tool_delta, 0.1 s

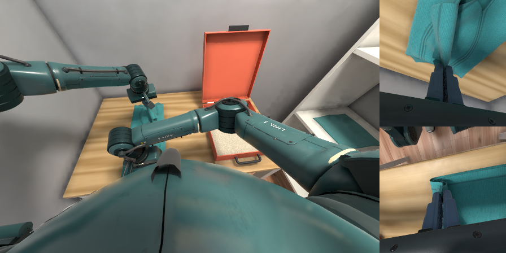R -133 488 170, 20 98 2, -97 20 -13, 5. L -216 437 474, -14 93 35, -93 0 -37, 3. Base. Camera 534, 0 80 60, 100 0 0

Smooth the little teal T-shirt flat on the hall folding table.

R500507504502499500502 L503515516498506495499
